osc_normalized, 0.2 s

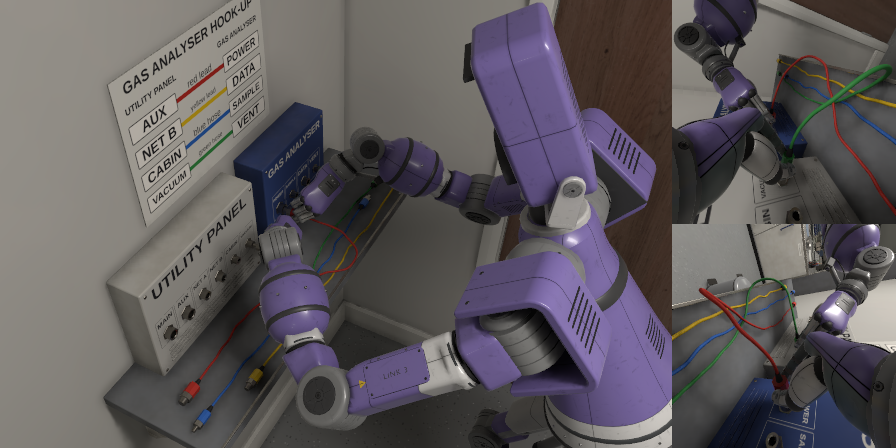R 609 -120 104, 68 3 -73, -7 100 -2, 8, tips 16 30 124, 15 61 125, 7 45 63, -10 43 56. L 612 6 106, 68 -6 -73, 10 99 1, 4, tips 16 -33 124, 15 -61 126, 7 -45 64, -10 -43 57. Base. Camera 23 821 1108, 34 -65 -68, -89 -46 0

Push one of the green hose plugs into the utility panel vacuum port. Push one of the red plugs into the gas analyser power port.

[0.025, -0.001, -0.002, 0.000, 0.000, 0.000, 1.00, 0.000, 0.000, 0.000, 0.000, 0.000, 0.000, 0.000, 0.000, 0.000, 0.000, 0.000, 0.000, 0.023, 0.000, 0.000, 0.000, 0.000, 0.000, 1.00, 0.000, 0.000, 0.000, 0.000, 0.000, 0.000, 0.000, 0.000, 0.000, 0.000, 0.000, 0.000, 0.000, 0.000, 0.000]
